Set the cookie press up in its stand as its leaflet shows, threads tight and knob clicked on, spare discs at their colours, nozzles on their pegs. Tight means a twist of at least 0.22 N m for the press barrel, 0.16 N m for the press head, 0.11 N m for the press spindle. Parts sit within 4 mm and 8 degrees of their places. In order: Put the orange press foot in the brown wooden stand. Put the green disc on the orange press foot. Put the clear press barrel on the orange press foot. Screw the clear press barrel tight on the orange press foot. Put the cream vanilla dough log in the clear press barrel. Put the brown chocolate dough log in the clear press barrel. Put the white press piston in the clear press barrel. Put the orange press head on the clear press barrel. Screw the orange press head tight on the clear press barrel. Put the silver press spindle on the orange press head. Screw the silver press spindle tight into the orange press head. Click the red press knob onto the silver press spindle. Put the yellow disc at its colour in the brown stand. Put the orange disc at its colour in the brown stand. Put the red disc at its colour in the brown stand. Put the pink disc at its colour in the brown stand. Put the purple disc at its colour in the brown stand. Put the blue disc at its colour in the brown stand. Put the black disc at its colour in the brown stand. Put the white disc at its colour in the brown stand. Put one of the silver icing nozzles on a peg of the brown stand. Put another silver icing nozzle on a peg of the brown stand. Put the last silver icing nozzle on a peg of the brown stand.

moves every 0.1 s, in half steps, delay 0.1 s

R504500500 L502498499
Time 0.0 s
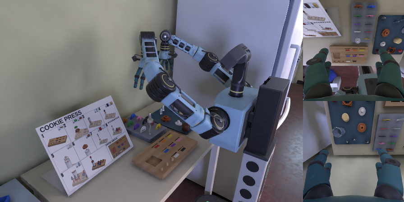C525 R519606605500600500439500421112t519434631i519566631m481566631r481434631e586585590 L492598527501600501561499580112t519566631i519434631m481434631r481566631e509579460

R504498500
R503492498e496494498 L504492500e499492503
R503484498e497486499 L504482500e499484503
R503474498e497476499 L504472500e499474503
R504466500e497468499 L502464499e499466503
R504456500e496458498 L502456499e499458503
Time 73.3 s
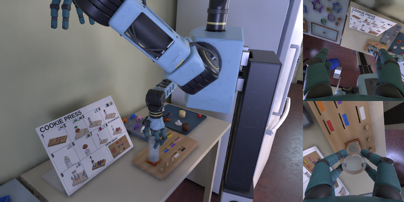C525 R505650471500600500549500413031t519478631i519524631m481528631r481474631e538590539 L439516428501600501533499594112t519566631i519434631m481434631r481566631e475497370

R503500501501636502500i500486496m500485496r500515496
R503500501500638500500
R503500501500638500500
R503500501500638500500e541530467
R503500501503638501500
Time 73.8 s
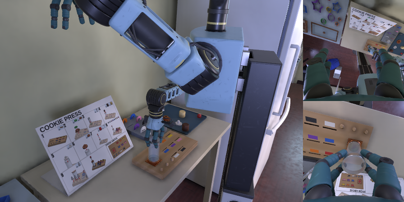C525 R505650470500600500449500414029t519478630i519524630m481528631r481474631e548597533 L439516428501600501533499594112t519566631i519434631m481434631r481566631e475497370

R503500501503638501500
R503502501501638502500
R503502501501638502500
R504502502501636502500
R504502502500636500500
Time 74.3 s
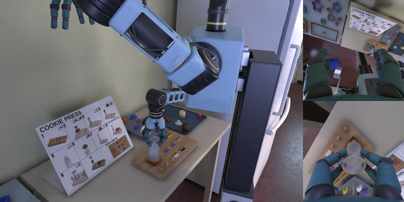C525 R504650469500600500400500502029t519478630i519524630m481528631r481474631e558604523 L439516428501600501533499594112t519566631i519434631m481434631r481566631e475497370

R504502502500638500500
R503502501502638499500e544514430
R503502501503638501500
R503500501503636501500
R504500502503638501500
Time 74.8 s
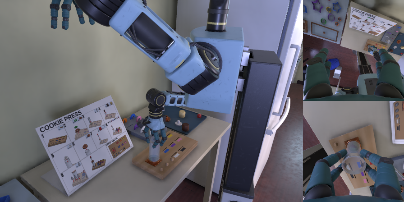C525 R503650470500600499453501588029t519478630i519523630m481528631r481474631e569608508 L439516428501600501533499594112t519566631i519434631m481434631r481566631e475497370

R506500501502634499500e534496415
R506500501502618499500
R504500500503594501500
R503500501503560501500
Ri500491498
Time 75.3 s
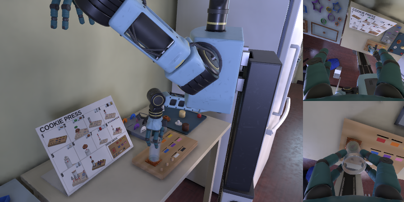C525 R503650471500600499541501591027t519478630i519521630m481528631r481474631e577607492 L439516428501600501533499594112t519566631i519434631m481434631r481566631e475497370

hold
Ri500494498m500484496
hold
Rt500505499i500495499m500488498r500512497
R503498498t500502499i500498499m500496499r500504499
R504498500500502500500t500499500i500501500m500501500r500499500
R504500500498482501500t500497500i500503500m500503500r500497500
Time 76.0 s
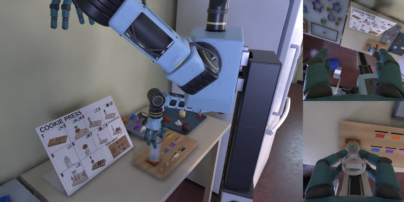C525 R504650471501600500551500586024t519479630i519519630m481529631r481473631e577606489 L439516428501600501533499594112t519566631i519434631m481434631r481566631e475497370

R503502501499454503500t500494501i500506501m500504500r500496500
R502502499499420503500t500487501i500514501m500508500r500493500e481508559
R500502500500392500500t500490500i500516501m500506500
R501500502500376500500t500493500i500510501m500501500r500497500
R501500502499370498500i500504501m500497500r500502500
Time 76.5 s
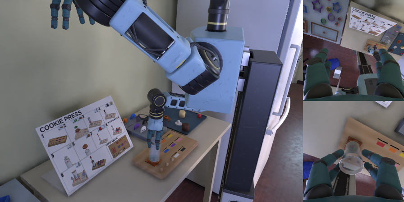C525 R504650470500600500512500599045t519469631i519529630m481536631r481465631e575608498 L439516428501600501533499594112t519566631i519434631m481434631r481566631e475497370

R503500501499368498500
R503500501499368498500e453490579
R503500501497368499500
R501498502497372499500
R503498501497388499500
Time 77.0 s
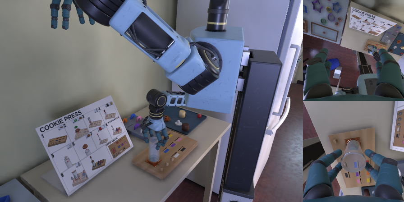C525 R504650470500600501423500564051t519467631i519534631m481533631r481466631e565607514 L439516428501600501533499594112t519566631i519434631m481434631r481566631e475497370

R503498501499412498500
R502498499499446498500
hold
hold
hold
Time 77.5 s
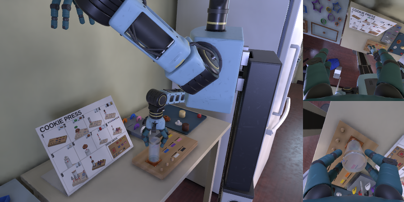C525 R504650470500600500401500510051t519467631i519533631m481533631r481467631e559604522 L439516429501600501533499594112t519566631i519434631m481434631r481566631e475497370

R503500501
Rt500505500i500495500m500495500r500505500
hold
Ri500495500m500495500r500505500
Rt500505500i500499500m500495500r500505500
Rt500505500m500495500r500505500
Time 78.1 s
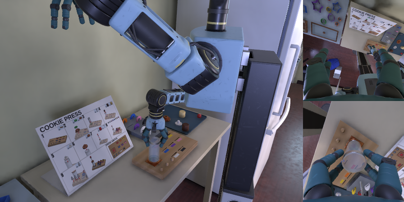C525 R504650470501600500400501510043t519471631i519530631m481529631r481470631e559604522 L439516429501600501533499594112t519566631i519434631m481434631r481566631e475497370

Rt500505500m500495500r500506500
R503500501500502500500t500499500m500498500r500506500
R503500501500516500500m500501500r500506500
R502500499500536500500r500506500
R502500499501562502500t500504500i500495499m500495499r500504499
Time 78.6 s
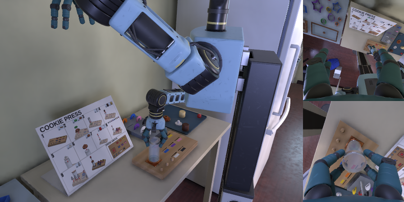C525 R504650470501600500401501512042t519473631i519531631m481527631r481477632e560604522 L439516429501600501533499594112t519566631i519434631m481434631r481566631e475497370

R500498500501578502500t500508499i500489498m500488498r500509497
R500498500501576502500t500512497i500483496m500483495r500513495
R500498500500564500500m500486496
R500498500500540500500m500489496r500510496
Rm500494498r500506498
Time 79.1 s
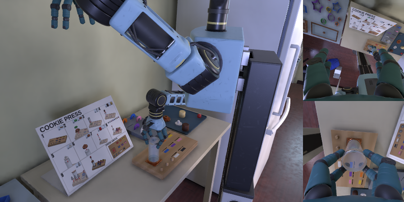C525 R504650470501600500418501557041t519473631i519530631m481520630r481484630e565606515 L439516429501600501533499594112t519566631i519434631m481434631r481566631e475497370

R500500500501508502500r500504498
hold
hold
Rt500509498i500488497m500496499r500503499
Rt500503500i500496500m500499500r500501500
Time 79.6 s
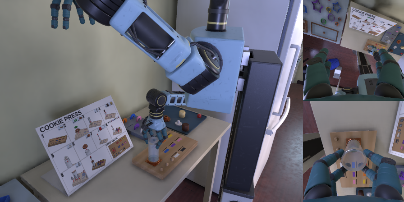C525 R504650470500600500422500563042t519472631i519530631m481520630r481485629e566607514 L439516429501600501533499594112t519566631i519434631m481434631r481566631e475497370

Rt500499500i500501500m500501500r500499500
Rt500497500i500503500m500503500r500497500
Rt500496500i500505500m500506500r500494500
Rt500491499i500510499m500514501r500479501
Rt500491499i500507499m500513501r500475501
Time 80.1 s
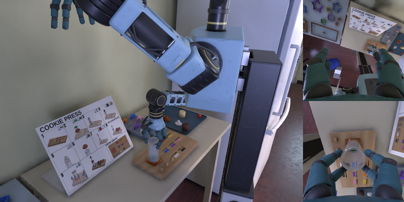C525 R503650470500600500423500564050t519468631i519534631m481523630r481482629e566607514 L439516428501600501533499594112t519566631i519434631m481434631r481566631e475497370

Rt500496500i500501500r500480501
R503498501t500501500m500506500r500490500
Rm500503500r500499500e494500506
R503496501t500502500r500502500
R503478501r500503501
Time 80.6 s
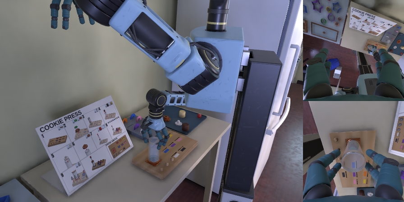C525 R503650470500600500424500565058t519463631i519536631m481535631r481461630e566607514 L439516428501600501533499594112t519566631i519434631m481434631r481566631e475497370

R504456500
R504432500
R503416498e457494518
R501408497500500500500e405468574
R498410501e374444605
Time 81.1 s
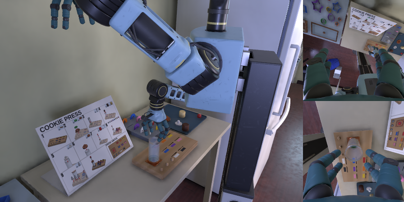C525 R504637469499600500424500565057t519464631i519536631m481536631r481464631e563607515 L439516428501600501533499594112t519566631i519434631m481434631r481566631e475497370

R500430507e389440591
R504450510e426452558
R505472504e460472530
hold
hold
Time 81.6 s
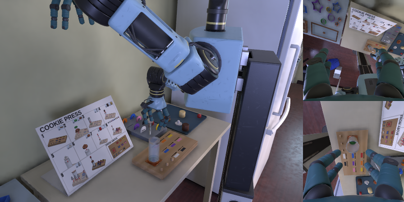C525 R503625470499600500424499565056t519464631i519536631m481536631r481464631e543597531 L439516429501600501533499594112t519566631i519434631m481434631r481566631e475497370

hold
hold
B499499500
B494494500
B484485500
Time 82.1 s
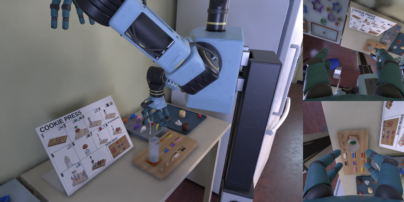C525 R504625470500600500424500565056t519464631i519536631m481536631r481464631e542596531 L439516429501600501533499594112t519566631i519434631m481434631r481566631e475497370

B474475501
B465467501
B460462501
B459461501
B462464501
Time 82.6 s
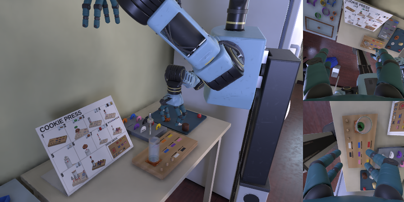C525 R526625480500600500423500564056t519464631i519536631m481536631r481464631e561596540 L462515438500600501533499594112t519566631i519434631m481434631r481566631e494497378

B468470501
B477478500
R494500494 B488488500
hold
hold
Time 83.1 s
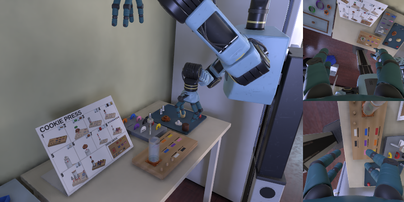C525 R542625488500600500423500564056t519464631i519536631m481536631r481464631e579596548 L478515446500600500533500594112t519566631i519434631m481434631r481566631e512497387

hold
hold
hold
hold
hold
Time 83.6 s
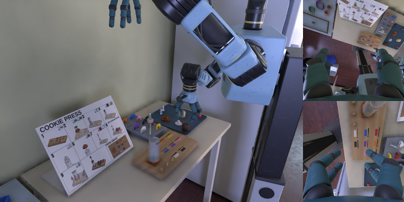C525 R541625487500600500423500564056t519464631i519536631m481536631r481464631e579596548 L476516445501600501533499594112t519566631i519434631m481434631r481566631e513497387

hold
hold
hold
hold
hold
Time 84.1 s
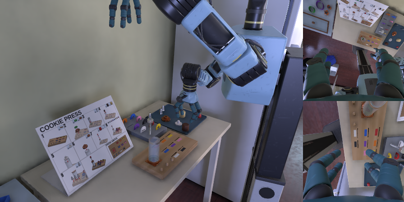C525 R540625487500600500423500564056t519464631i519536631m481536631r481464631e579596548 L476516445501600501533499594112t519566631i519434631m481434631r481566631e512497387

R499480510t500501500i500499500r500501500e483484515
R492464524t500504500i500494499m500494500r500506499e471466532
R484464550i500496500m500496501r500504500e475446563
R482478577i500495499m500494500r500505499e495430586
R488494605t500501500i500499500m500500501r500501500e522412607
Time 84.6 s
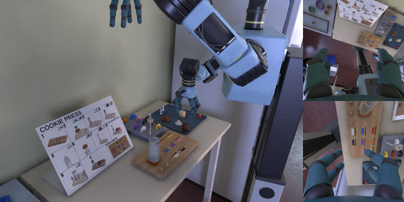C525 R539620492500600500423500564049t519467631i519532631m481532631r481468631e576592553 L476516445501600501533499594112t519566631i519434631m481434631r481566631e513497387

R492506623t500501500e551406607
R497518631500498500500m500501500e577414593
R501526634
R506532633500498500500
R507534635
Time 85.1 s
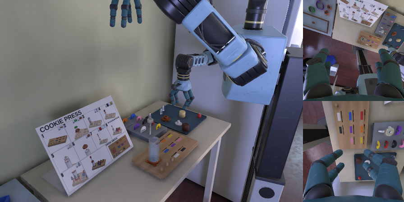C525 R537623520500600499423500563048t519468631i519532631m481532631r481468631e587573575 L476516445500600501533499594112t519566631i519434631m481434631r481566631e513497387

R508536637
R512538636503498501500
R516540631
R520542629500498500500
R524544624500498500500
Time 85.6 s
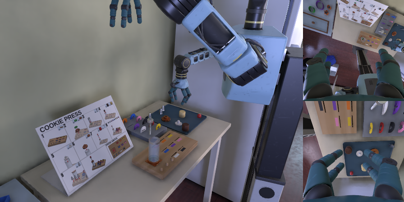C525 R539632549500600500422501562048t519468631i519532631m481532631r481468631e605559582 L476516445501600501533499594112t519566631i519434631m481434631r481566631e513497387

R526546621
R531550617501498502500
R537554616
R538560613503498501500
R538566606
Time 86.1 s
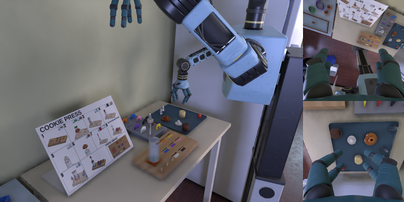C525 R545643576500600499421501561048t519468631i519532631m481532631r481468631e612552583 L476516445501600501533499594112t519566631i519434631m481434631r481566631e512497387

R536568591
R531566572
R526556550
R519546531
R511528514
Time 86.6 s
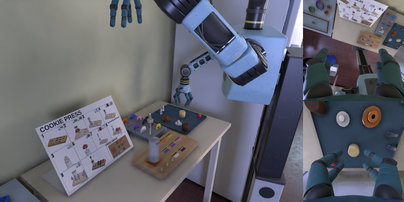C525 R552658594500600499421501561048t519468631i519532631m481532631r481468631e612555582 L476516446501600501533499594112t519566631i519434631m481434631r481566631e513497387

R507514503
hold
hold
hold
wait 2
R500498496
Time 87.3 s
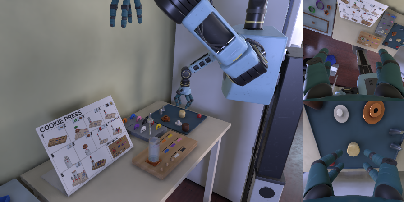C525 R552661596500600500421500561048t519468631i519532631m481532631r481468631e612557582 L476516446501600501533499594112t519566631i519434631m481434631r481566631e513497387

hold
hold
hold
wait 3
R501516494
R501534494
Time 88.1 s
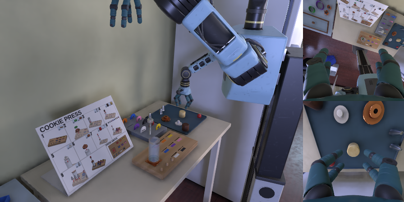C525 R552661595500600500421500561048t519468631i519532631m481532631r481468631e611557582 L476516446501600501533499594112t519566631i519434631m481434631r481566631e512497387

R500546493
R501546497
R501540497
R502532499
R502520499
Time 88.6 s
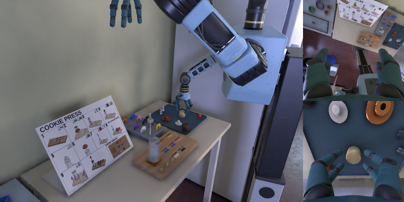C525 R552670595500600499421501561048t519468631i519532631m481532631r481468631e609564580 L476516446501600501533499594112t519566631i519434631m481434631r481566631e512497387

hold
hold
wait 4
Rt500505500i500495500m500495500r500505500
hold
Rt500505500m500495500
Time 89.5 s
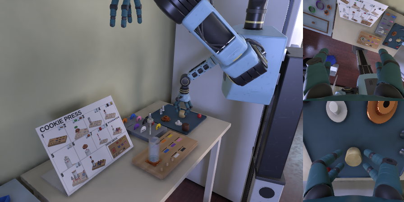C525 R552672595500600500421500561047t519469631i519531631m481531631r481469631e608566580 L476516446501600501533499594112t519566631i519434631m481434631r481566631e513497387

Rt500505500i500495500m500495500r500505500
Rt500505500i500495500m500495500r500505500
Rt500505500m500495500r500505500
Rt500505500i500495500m500495500r500505500
Rt500505500i500496500m500495500r500505500
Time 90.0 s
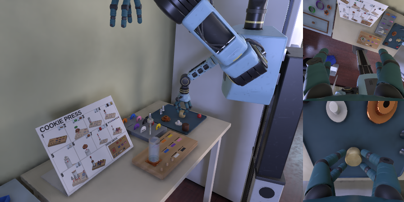C525 R552672595500600500421500561031t519477631i519524631m481524631r481476631e608566580 L476516446501600501533499594112t519566631i519434631m481434631r481566631e513497387

Rt500505500i500496500m500495500r500505500
Rt500501500i500495500m500499500r500502500
Rt500502499i500497499m500496499r500503499
Rt500505498i500492498m500491497r500508498
Rt500509497i500488496m500486495r500513496
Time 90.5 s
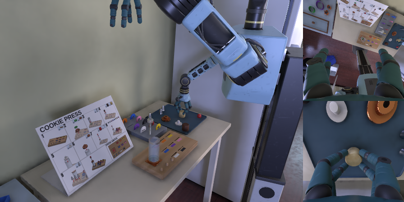C525 R552672595500600500421500561024t519480631i519520631m481521632r481479631e608566580 L476516446501600501533499594112t519566631i519434631m481434631r481566631e513497387

Rm500486495r500513495
Ri500488496
hold
R500488496r500512496
R498468489
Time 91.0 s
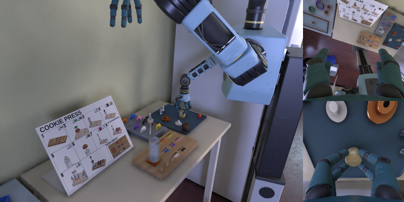C525 R552672595500600500421500561021t519482631i519519631m481520631r481481630e608566580 L476516446501600501533499594112t519566631i519434631m481434631r481566631e513497387

R492450472
R485438450
R474434429
R464434409
R459436396
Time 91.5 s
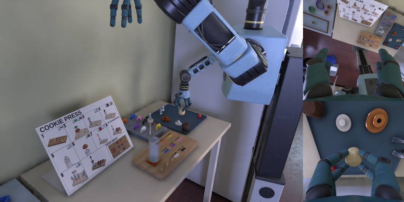C525 R550662588500600500421500561021t519482631i519519631m481520631r481481630e610560581 L476516446501600500533499594112t519566631i519434631m481434631r481566631e513497387

R456440388
R456442384
R454444382
R456450381
R456456377e449542487
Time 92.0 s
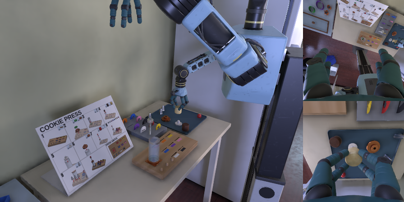C525 R540649564500600500421500561021t519482631i519519631m481520631r481481630e608561581 L476516446501600501533499594112t519566631i519434631m481434631r481566631e512497387

R456460377e439548482
R453460376e430552475
R453462376e422556466
R452464374
R451466373
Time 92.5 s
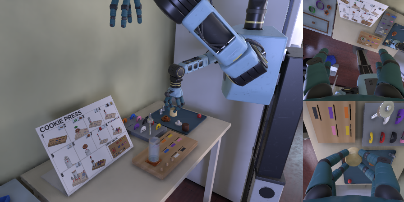C525 R530640537500600500421500561021t519482630i519519631m481519631r481481630e594572577 L476516445501600501533499594112t519566631i519434631m481434631r481566631e513497387

R451470373
R454472373498498501500
R456474374
R456476374
R454478373e409516411
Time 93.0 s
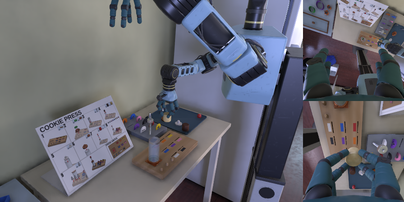C525 R519634509500600500420501561021t519482630i519519631m481519631r481481630e574583563 L476516445501600501533499594112t519566631i519434631m481434631r481566631e513497387

R455480375
R457484378
R462490387
R467498398
R474508417
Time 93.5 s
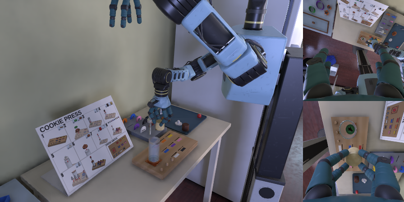C525 R509631482501600500420501560021t519482630i519519631m481519631r481481630e556585542 L476516445501600501533499594112t519566631i519434631m481434631r481566631e513497387

R480518442
R488520465
R495512484
hold
R501500502
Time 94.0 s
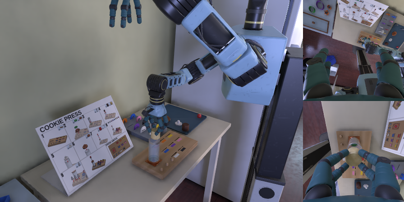C525 R504633469501600500420501560021t519482630i519519631m481519631r481481630e551585530 L476516445501600501533499594112t519566631i519434631m481434631r481566631e513497387

hold
hold
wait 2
Ri501488495m501488496r501511496
R505500504
hold
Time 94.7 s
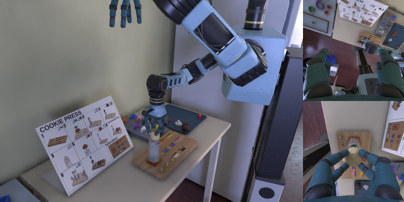C525 R504634469500600499420500560020t519482630i519519631m481519631r481481630e552585530 L476516445501600501533499594112t519566631i519434631m481434631r481566631e513497387

hold
R502498503
hold
Ri501489496m501489496r501512496
Rt499507498i501489496m501489496r501512496
Ri501489496m501489497r501512496
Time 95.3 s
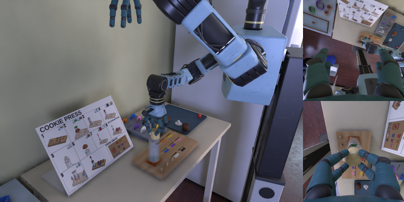C525 R504634470500600499420500560020t519482631i519519630m481519630r481481630e552585530 L476516445501600501533499594112t519566631i519434631m481434631r481566631e513497387

Ri501489496m501489497r501512496
Ri501489496m501489497r501512496
Ri501489496m501488496r501512496
Ri501489496m501488496r501512496
Ri501489496m501488496r501512496
Ri501489496m501488496r501512496
Ri501489496m501488496r501512496
R502506499i501489496m501488496r501512496
R498516497i501489496m501488496r501512496
R498526497i501489496m501488496r501512496
